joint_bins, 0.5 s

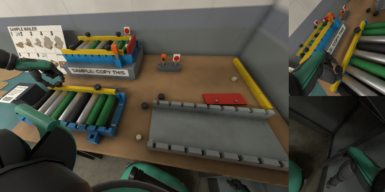R joints -49 12 11 125 19 -30 -3, 224 -289 603, 0 0 -100, 100 0 0, 96, tips 15 -12 123, 21 106 124, 4 106 125, -13 107 122, -28 104 102. L joints 143 129 -104 107 94 -89 -40, 297 563 945, 0 0 -100, -93 36 0, 16, tips 17 -26 125, 15 -69 125, 7 -44 74, -10 -42 66, -21 -40 60. Torso joints 206. Base. Head 24 42. Camera 148 34 1249, 56 30 -77, 40 -91 -7

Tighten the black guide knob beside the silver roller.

128 128 128 128 128 128 128 255 128 128 128 128 128 128 128 128 128 128 128 128 128 128 128 128 128 128 128 128 128 128 34 124 133 129 129 123 129 128 128 128 128 128 128 128 128 128 128 128 128 128 128 128
